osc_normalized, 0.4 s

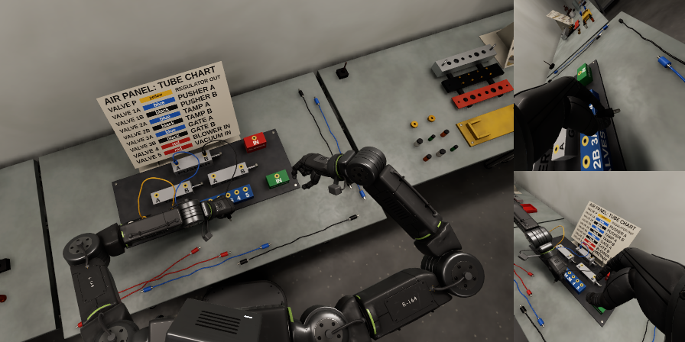R 430 -221 379, -25 35 -90, 82 58 0, 14, tips 12 21 105, 13 58 105, 5 37 62, -8 34 56, -18 33 50. L 428 0 85, -1 -2 -100, -44 90 -2, 3, tips 13 -28 104, 13 -51 105, 6 -38 53, -8 -36 47, -18 -35 43. Base. Camera 160 -85 1220, 35 -3 -94, -9 -100 -1

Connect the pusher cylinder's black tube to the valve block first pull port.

[0.000, 0.000, 0.000, 0.000, 0.000, 0.000, 0.64, 0.000, 0.000, 0.000, 0.000, 0.000, 0.000, 0.000, 0.000, 0.000, 0.000, 0.000, 0.000, 0.000, 0.000, 0.000, 0.096, 0.295, 0.094, 0.297, -0.523, 0.092, 1.00, 0.000, 0.000, 0.000, 0.000, 0.000, 0.000, 0.000, 0.000, 0.000, 0.000, 0.000, 0.000, 0.000, 0.000, 0.000, 0.000, 0.000, 0.000]
